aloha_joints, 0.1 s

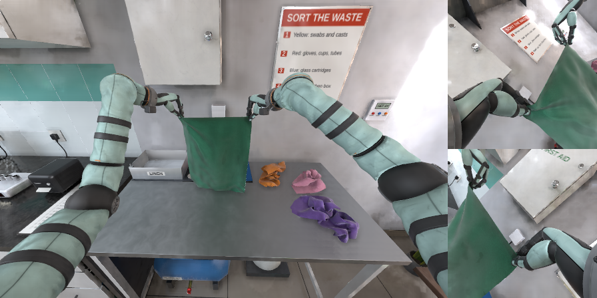R joints 86 44 -43 78 80 -67 41, 654 -78 428, 42 23 -88, 77 42 48, 0, tips 13 30 106, 16 42 105, 4 41 106. L joints 73 27 6 74 77 -98 17, 654 178 431, 40 -27 -88, -72 49 -48, 0, tips 10 -36 105, 17 -39 104, 3 -43 106. Torso joints 333. Base. Head 2 27. Camera 111 3 599, 87 2 -50, 3 -100 0
[1.274, 0.472, 0.107, 1.289, 1.349, -1.713, 0.290, 0.00, 0.010, -0.036, 0.105, 0.017, -0.039, 0.104, 0.003, -0.043, 0.106, 1.501, 0.762, -0.743, 1.356, 1.388, -1.171, 0.721, 0.00, 0.013, 0.030, 0.106, 0.016, 0.042, 0.105, 0.004, 0.041, 0.106, 0.333, 0.000, 0.000, 0.000, 0.026, 0.473]

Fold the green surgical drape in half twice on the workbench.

[1.177, 0.448, 0.119, 1.399, 1.341, -1.726, 0.308, 0.00, 0.015, -0.057, 0.096, 0.016, -0.027, 0.099, 0.004, -0.034, 0.101, 1.427, 0.789, -0.750, 1.461, 1.334, -1.148, 0.776, 0.00, 0.015, 0.053, 0.097, 0.016, 0.028, 0.100, 0.004, 0.034, 0.102, 0.333, 0.000, 0.000, 0.000, 0.026, 0.473]
